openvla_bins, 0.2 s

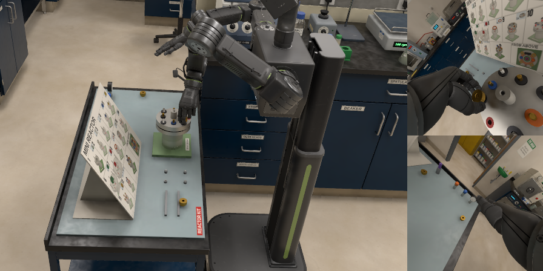R -119 -332 2094, -8 81 58, -100 -4 -9, 24, tips 46 87 62, 23 120 82, 4 128 88, -15 122 82, -33 103 72. L -73 -62 1783, -8 82 57, 22 -55 81, 22, tips 12 -19 105, 21 -53 106, 5 -54 106, -8 -34 56, -18 -33 50. Base. Camera 1146, 8 -82 -57

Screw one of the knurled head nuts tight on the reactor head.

128 128 128 128 128 128 74 128 128 128 128 128 128 128 129 127 128 128 128 128 128 128 128 128 128 128 128 128 18 129 119 126 128 132 127 128 129 127 128 128 127 128 128 127 128 128 128
